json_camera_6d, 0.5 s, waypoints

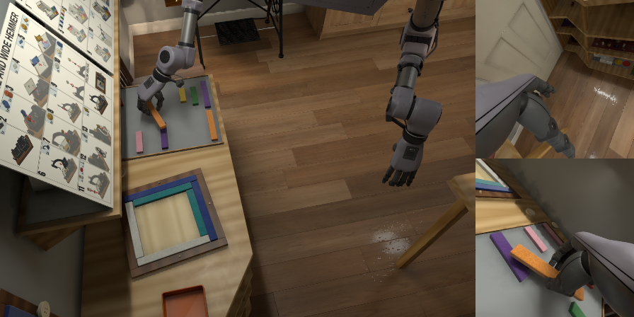R -321 -182 1368, -6 58 81, -85 40 -35, 21, tips 15 27 124, 22 63 125, 5 63 125, -12 41 61, -27 39 54. L 489 17 1147, 14 22 96, 28 -94 18, 96, tips 15 12 123, 26 -105 124, 5 -106 125, -16 -106 122, -40 -102 103. Base. Camera 1881, -3 -57 -82
{"right": {"position": [-0.321, -0.182, 1.368], "rotation": [0.526, 0.709, -0.470, -0.848, 0.401, -0.346], "gripper": 0.021, "thumb": [0.015, 0.027, 0.124], "index": [0.022, 0.063, 0.125], "middle": [0.005, 0.063, 0.125], "ring": [-0.012, 0.041, 0.061], "little": [-0.027, 0.039, 0.054]}, "left": {"position": [0.489, 0.017, 1.147], "rotation": [-0.950, -0.242, 0.198, 0.277, -0.945, 0.176], "gripper": 0.096, "thumb": [0.015, 0.012, 0.123], "index": [0.026, -0.105, 0.124], "middle": [0.005, -0.106, 0.125], "ring": [-0.016, -0.106, 0.122], "little": [-0.040, -0.102, 0.103]}, "base": [0.000, 0.000, 0.000]}

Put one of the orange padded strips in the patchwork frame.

{"right": {"position": [-0.321, -0.182, 1.368], "rotation": [0.526, 0.709, -0.470, -0.849, 0.400, -0.346], "gripper": 0.006, "thumb": [0.015, 0.033, 0.123], "index": [0.022, 0.059, 0.124], "middle": [0.005, 0.060, 0.124], "ring": [-0.011, 0.041, 0.061], "little": [-0.027, 0.039, 0.054]}, "left": {"position": [0.489, 0.017, 1.147], "rotation": [-0.950, -0.242, 0.198, 0.277, -0.945, 0.176], "gripper": 0.096, "thumb": [0.015, 0.012, 0.123], "index": [0.026, -0.105, 0.124], "middle": [0.005, -0.106, 0.125], "ring": [-0.016, -0.106, 0.122], "little": [-0.040, -0.102, 0.103]}, "base": [0.015, 0.006, 0.115]}
